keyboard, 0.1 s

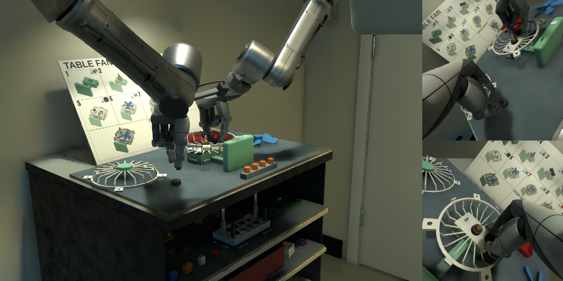R 3 284 1146, -1 100 -1, -86 0 51, 7, tips 16 33 134, 17 64 135, 7 47 77, -11 43 68. L -83 278 926, 0 100 0, 38 0 -92, 19, tips 14 -26 134, 16 -75 135, 7 -46 80, -11 -44 71. Camera 346, 0 25 97, 100 2 0

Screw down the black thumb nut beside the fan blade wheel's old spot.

R> e13 x7 ring 0 0 -1 L> x1
